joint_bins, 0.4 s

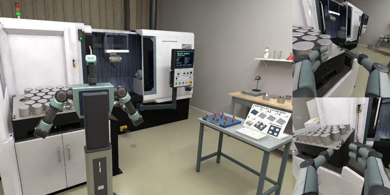R joints -5 29 113 88 -28 35, 579 -212 318, 82 58 0, 58 -82 0, 38, tips 0 -28 145, 12 27 147, -12 27 147. L joints -7 32 118 89 -27 36, 559 203 327, 80 -59 0, -59 -80 -1, 66, tips 0 42 145, 12 -41 147, -12 -41 147. Torso joints 810. Base. Camera -1572 171 926, 90 -36 -25, -37 -93 2

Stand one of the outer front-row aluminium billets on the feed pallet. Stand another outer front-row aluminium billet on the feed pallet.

128 128 128 128 128 128 78 128 128 128 128 128 128 128 128 128 128 128 128 129 128 128 135 128 128 128 128 128 128 128 128 128 128 149 216 145
